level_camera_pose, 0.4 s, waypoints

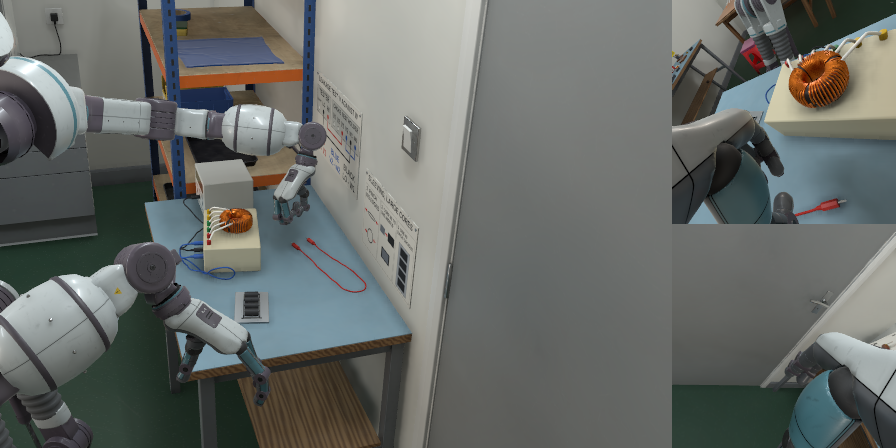R -159 870 1010, 0 100 0, 97 0 -24, 119, tips 21 -14 152, 30 130 154, 6 130 154. L -76 1063 1956, 21 98 3, 63 -16 76, 11, tips 24 -36 133, 26 -80 135, 8 -54 93. Base. Camera 1974, 2 48 88, 100 -4 0
R460718502500600500597500476119t500500500i500500500m500500500 L481766739521598503563484576011t500500500i500500500m500500500 B500500500

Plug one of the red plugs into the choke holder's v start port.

L485775738526597498573482567012m500500499 B499500500
